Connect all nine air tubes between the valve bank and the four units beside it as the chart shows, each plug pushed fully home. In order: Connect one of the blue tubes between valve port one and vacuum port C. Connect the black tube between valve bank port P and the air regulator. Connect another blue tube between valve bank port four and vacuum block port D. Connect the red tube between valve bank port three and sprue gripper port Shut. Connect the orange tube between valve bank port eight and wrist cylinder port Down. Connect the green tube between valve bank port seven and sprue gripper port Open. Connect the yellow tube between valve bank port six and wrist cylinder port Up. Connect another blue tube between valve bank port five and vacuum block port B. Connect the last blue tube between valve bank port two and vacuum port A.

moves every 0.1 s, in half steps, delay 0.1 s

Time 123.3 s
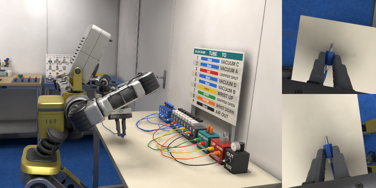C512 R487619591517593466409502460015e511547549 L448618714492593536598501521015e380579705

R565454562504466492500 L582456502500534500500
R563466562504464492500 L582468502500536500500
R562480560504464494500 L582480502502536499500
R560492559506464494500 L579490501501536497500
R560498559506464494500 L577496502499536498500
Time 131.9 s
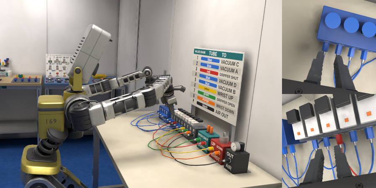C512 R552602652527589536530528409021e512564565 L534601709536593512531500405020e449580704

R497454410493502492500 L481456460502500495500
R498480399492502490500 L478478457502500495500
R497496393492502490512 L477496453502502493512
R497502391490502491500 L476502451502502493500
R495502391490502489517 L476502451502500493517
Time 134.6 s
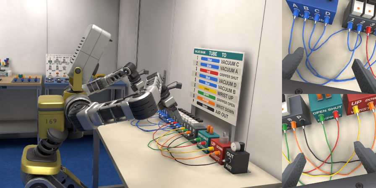C512 R549592574553583517530500405090e507558495 L517591674553583516530500405090e440579708

hold
hold
hold
hold
hold
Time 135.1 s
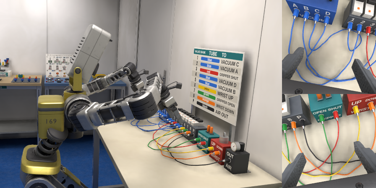C512 R549592574553583517530500405090e507558495 L517591674553584516530500405090e440579708

done
